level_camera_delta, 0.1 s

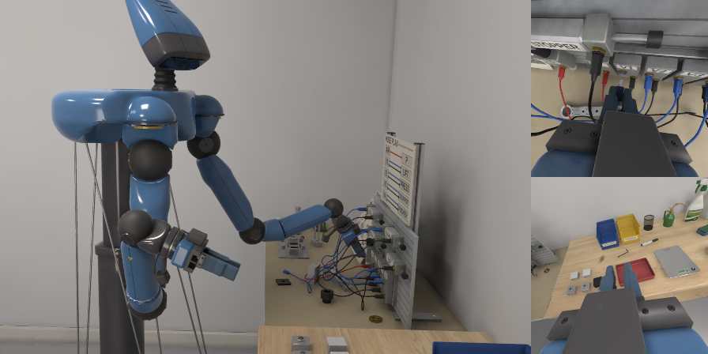R -58 388 1074, 92 37 -7, -7 0 -100, 19. L 388 628 1989, 54 81 21, 0 26 -97, 14. Base. Camera 785, 1 17 99, 100 -3 0

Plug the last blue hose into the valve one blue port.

R500500500 L506530505500500499486 B500500500
